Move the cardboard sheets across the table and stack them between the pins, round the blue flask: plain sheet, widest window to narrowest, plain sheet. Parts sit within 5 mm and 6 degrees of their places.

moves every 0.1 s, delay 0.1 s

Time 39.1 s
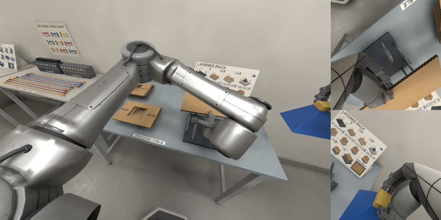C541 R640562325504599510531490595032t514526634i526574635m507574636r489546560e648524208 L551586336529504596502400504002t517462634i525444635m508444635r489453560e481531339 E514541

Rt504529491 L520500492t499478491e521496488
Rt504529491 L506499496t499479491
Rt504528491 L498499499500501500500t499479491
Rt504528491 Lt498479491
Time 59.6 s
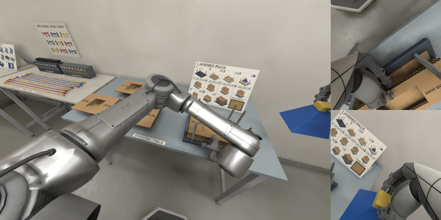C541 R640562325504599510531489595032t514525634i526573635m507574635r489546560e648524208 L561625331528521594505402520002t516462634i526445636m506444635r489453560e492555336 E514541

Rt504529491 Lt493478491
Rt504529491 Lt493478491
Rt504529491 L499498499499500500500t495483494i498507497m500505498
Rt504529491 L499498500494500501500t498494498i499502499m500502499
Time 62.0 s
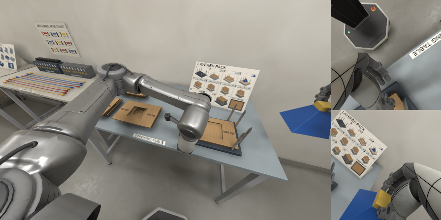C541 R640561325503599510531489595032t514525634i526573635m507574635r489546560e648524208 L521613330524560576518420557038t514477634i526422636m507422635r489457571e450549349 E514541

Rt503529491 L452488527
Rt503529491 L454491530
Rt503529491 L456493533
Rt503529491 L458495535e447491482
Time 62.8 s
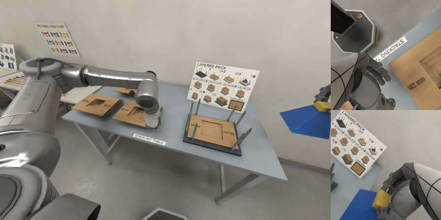C541 R641562325504599510531489595032t514525634i526573635m507574635r489546560e648523208 L485608359524560576518420557038t514477634i526422636m507422635r489457571e402541338 E514541

Rt503529491 L462498539
Rt503529491 L461499539
Rt503529491i498487497 L462498539
Rt503529491 L462499539
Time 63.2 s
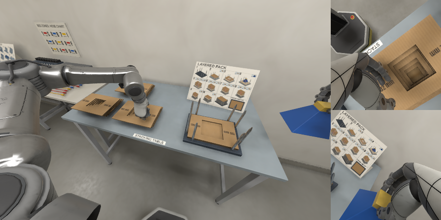C541 R641561325504599510531489595032t514525634i526573635m507574635r489546560e649524208 L469608376524560576518420557038t514477634i526422636m507422635r489457571e388540329 E514541

Rt503529491 L462499539
Rt503529491 L462499539
Rt503529491 L463498539e493500494
Rt503529491 L463498539e496502497
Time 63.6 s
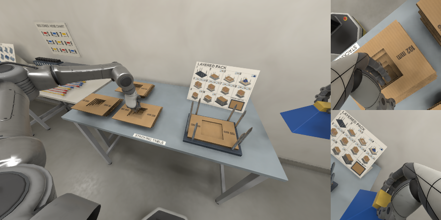C541 R641561325504599510531489595032t514525634i525574635m507574635r489546560e649524208 L454608393524560576518420558038t514477634i526422636m507422635r489457571e382541324 E514541

Rt503529491 L463498539e499505500
Rt503529491 L463500539e502505502
Rt503529491 L464500540
Rt503529491 L466501541
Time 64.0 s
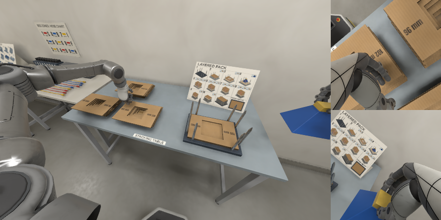C541 R641561325504599510531489595032t514525634i525574635m507574635r489546560e649523208 L438607411524560576518420557038t514477634i526422636m507422635r489457571e380542323 E514541

Rt503529491 L468502540
Rt503529491 L473504536
Rt503529491 L479503530
Rt502529491 L489501516
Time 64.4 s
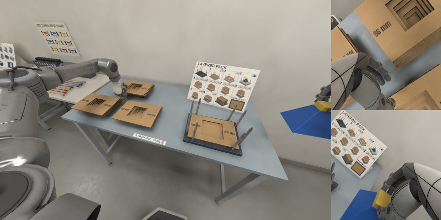C541 R641561325504599510531489595032t514525634i525574635m507574635r489546560e649523208 L426608427524560576518420558038t514477634i526422636m507422635r489457571e385546327 E514541

Rt502529491 L497499504
Rt502529491m499487495
Rt502529491
Rt502529491
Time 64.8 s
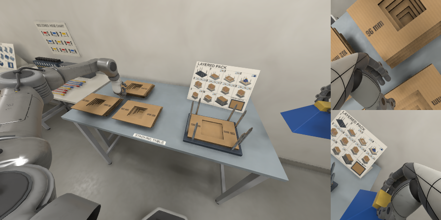C541 R641561324504599510531489595032t514525634i525574635m506574635r489546560e649523208 L424609430524560577518420557038t514477634i526422636m507422635r489457571e386547329 E514541

Rt502529491i499486496
Rt502529491 L501500500
Rt502529491
Rt502529491
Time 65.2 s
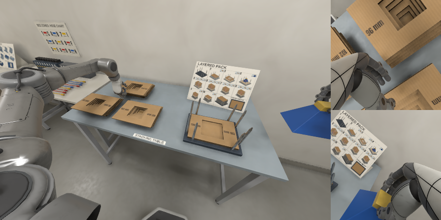C541 R641561325504599510531490595032t514525634i526574635m506574635r489546560e649523208 L424609430524560577518420557038t514477634i526422636m507422635r489457571e387547329 E514541

Rt502529491
Rt502529491
Rt502529491
R491498502t502529491
R477498508t502529491
R462498514t502529491m500487495
R452498518t502529491
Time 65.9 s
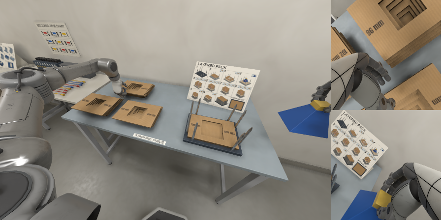C541 R636561326504599510531490595032t514525634i526574635m506574635r489546560e650525211 L424609430523560577518420557038t514477634i526422636m507422635r489457571e387547329 E514541

R448498520t502529491e507519550
R447497520500499500500t502529491
R447497519t502529491
R447498519t502529491
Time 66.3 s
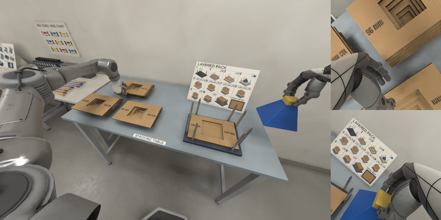C541 R616561335504599510531489595032t514525634i526573635m507574635r489546560e652533230 L424609430523560577518420557038t514477634i526422636m507422635r489457571e387548329 E514541

R447498519t502529491
R447498520t502529491
R447499520500499500500t502529491e478506560
R447498519t502529491e474503557
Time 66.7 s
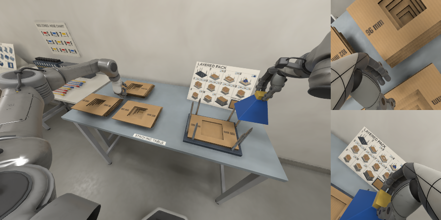C541 R594562343504599510530490595032t514525634i526573635m507574635r489546560e648539255 L424609430523560577518420557038t514477634i526422636m507422635r489457571e387548329 E514541

R450503517t502529491e473504551
R455512516t502529491e475511544
R468527512t502529491e481518531
R485543505t502529491e494527513
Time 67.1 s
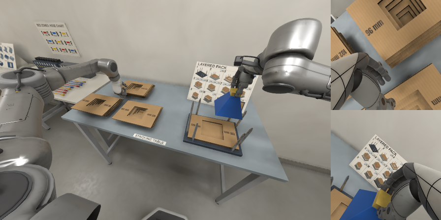C541 R573564352504599510530490595032t514525634i526573635m507574635r489546560e637541277 L424609430524560577518420557038t514477634i526422636m507422635r489457571e387547328 E514541

R497548499t502529491
R502544497t502529491
R502530498t502529491
R500513498t502529491
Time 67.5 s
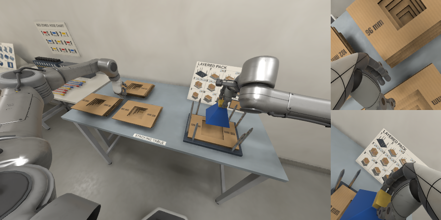C541 R568583354504599510530490595032t514525634i526573635m507574635r489546560e635552280 L424609430524560577518420557038t514477634i526422636m507422635r489457571e387547328 E514541

Rt502529491
Rt502529491
Rt502529491
Rt502529491i498486496
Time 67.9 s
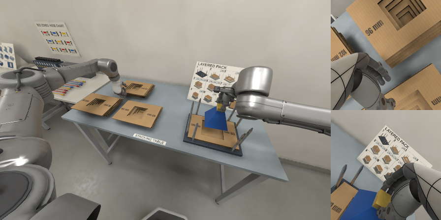C541 R568587353504599510530490595032t514525634i526573635m507574635r489546560e636554280 L424609430524560577518420557038t514477634i526422636m507422635r489457571e387547328 E514541

Rt502529491
R503499499t502529491
R503499500t502529491
Rt502529491
Rt502529491
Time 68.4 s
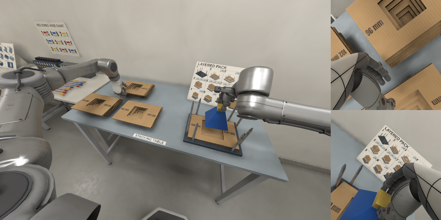C541 R569587354504599510530490595032t514525634i526573635m507574635r489546560e636555279 L424609430524560577518420557038t514477634i526422636m507422635r489457571e387547328 E514541

Rt502529491
R501498498t502529491
R501503497t502529491
R501514496500501502500t502529491
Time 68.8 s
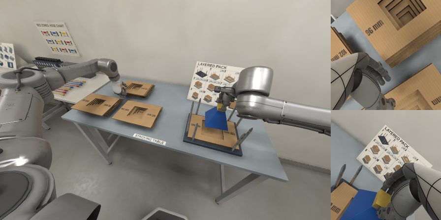C541 R569587354504599510529490595032t514525634i526573635m507574635r489546560e636555279 L424609430524560577518420557038t514477634i526422636m507422635r489457571e387547328 E514541

R501524495500502502500t502529491
R501529496500502502500t502529491
R501528497t502529491e500517497
R500522498t502529491e500512498
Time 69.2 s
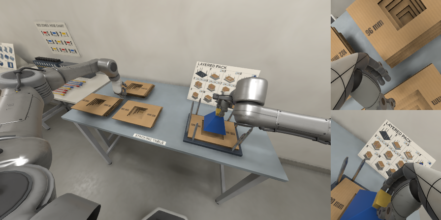C541 R569596353502600509532491594032t514525634i526573635m507574635r489546560e637561278 L424609430524560577518420557038t514477634i526422636m507422635r489457571e387547328 E514541

R500515498t502529491
R501510498t502529491
R501507498t502529491
Rt502529491
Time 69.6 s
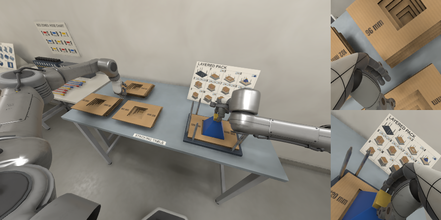C541 R569604353501600509532491594032t514526634i526574635m507574635r489546560e637565277 L424609430524560577518420557038t514477634i526422636m507422635r489457571e387547328 E514541

Rt502528491
Rt501528491
Rt501528491
Rt501528491
Rt501528491
R501502499t501528491
R501499499t501528491
R501497499501500501500t501528491
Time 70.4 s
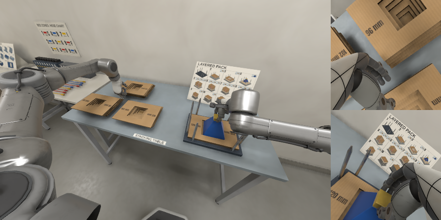C541 R569604353501600509532491594032t515526634i526574635m507575635r489546560e637566277 L424609430524560577518420557038t514477634i526422636m507422635r489457571e387548329 E514541

R502496499501500503500t501528491
R503495499501500505500t501528491
R503495499502500506500t501528491 L501498498500500500500
Rt501528491
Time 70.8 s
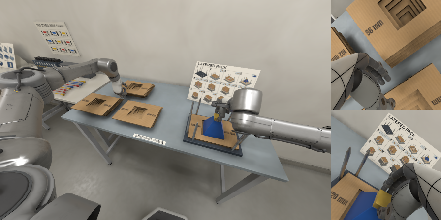C541 R569603353498600509532492594032t515526634i526574635m507575635r489546560e638565275 L424609430524560577518420557038t514477634i526422636m507422635r489457571e387547328 E514541

R501498500501500502500t501528491
Rt501528491
Rt501528491
Rt501528491
